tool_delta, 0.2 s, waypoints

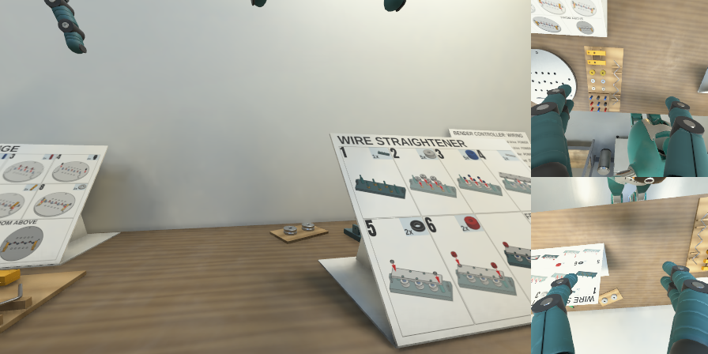R 62 -180 178, 0 100 0, -99 0 -12, 119, tips 0 -69 146, 12 67 147, -12 67 147. L -339 -180 242, 0 100 0, 99 0 16, 126, tips 0 75 145, 12 -74 147, -12 -74 147. Base. Head -9 2. Camera 195, 0 4 100, 100 0 0

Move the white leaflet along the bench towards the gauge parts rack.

R486470498500500519482t500509499i500490499m500490499 L499500498500500500500 B500500500
